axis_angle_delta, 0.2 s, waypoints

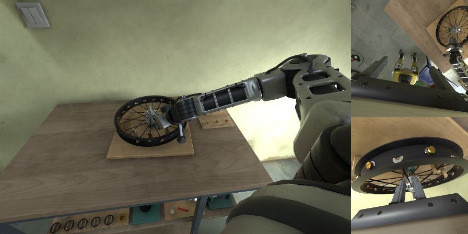R 518 -313 93, 72 0 -69, 0 100 -1, 21. L 401 48 510, 0 0 -100, 0 -100 0, 110. Base. Head -39 39. Camera 106 -54 507, 60 -49 -63, -63 -77 0

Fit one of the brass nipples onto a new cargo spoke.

right position: -0.8 -0.1 2.4; gripper: 3.0
left position: 0.0 0.0 0.0
base: 0.0 0.0 0.0
head: 0.1 0.0
